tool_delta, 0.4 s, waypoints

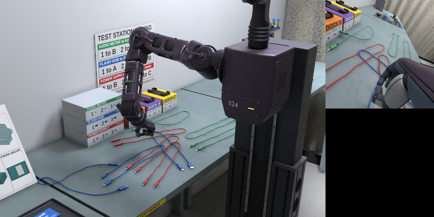R -78 724 1520, -18 96 23, 79 0 61, 0, tips 15 33 90, 16 46 91, 6 36 62, -8 34 55, -18 33 50. Base. Camera 1642, 0 37 93, 100 -1 0

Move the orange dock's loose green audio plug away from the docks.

R586555526508510477500t500499501i500502501m500500501r500500501l500500500 B500500500
